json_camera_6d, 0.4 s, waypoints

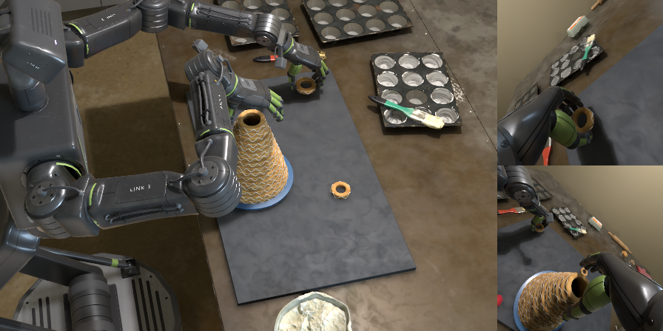R 7 -113 1715, 2 63 78, 94 -27 19, 93, tips 16 -7 124, 21 101 125, 4 102 126, -13 102 122, -28 101 104. L 156 -220 2034, 2 63 77, -99 12 -7, 50, tips 15 -15 124, 21 -79 126, 4 -80 125, -12 -75 122, -27 -76 109. Base. Camera 2288, 0 -63 -77
{"right": {"position": [0.007, -0.113, 1.715], "rotation": [-0.331, -0.729, 0.599, 0.943, -0.270, 0.192], "gripper": 0.093, "thumb": [0.016, -0.007, 0.124], "index": [0.021, 0.101, 0.125], "middle": [0.004, 0.102, 0.126], "ring": [-0.013, 0.102, 0.122], "little": [-0.028, 0.101, 0.104]}, "left": {"position": [0.156, -0.220, 2.034], "rotation": [0.135, 0.766, -0.629, -0.991, 0.118, -0.069], "gripper": 0.050, "thumb": [0.015, -0.015, 0.124], "index": [0.021, -0.079, 0.126], "middle": [0.004, -0.080, 0.125], "ring": [-0.012, -0.075, 0.122], "little": [-0.027, -0.076, 0.109]}, "base": [0.000, 0.000, 0.000]}

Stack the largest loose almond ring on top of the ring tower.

{"right": {"position": [0.008, -0.113, 1.715], "rotation": [-0.327, -0.729, 0.601, 0.945, -0.268, 0.190], "gripper": 0.094, "thumb": [0.015, -0.008, 0.124], "index": [0.021, 0.101, 0.125], "middle": [0.004, 0.102, 0.126], "ring": [-0.013, 0.102, 0.121], "little": [-0.028, 0.101, 0.104]}, "left": {"position": [0.156, -0.222, 2.031], "rotation": [0.136, 0.768, -0.626, -0.990, 0.119, -0.069], "gripper": 0.036, "thumb": [0.015, -0.023, 0.124], "index": [0.021, -0.075, 0.125], "middle": [0.004, -0.075, 0.125], "ring": [-0.012, -0.074, 0.122], "little": [-0.027, -0.076, 0.109]}, "base": [-0.001, 0.000, 0.000]}
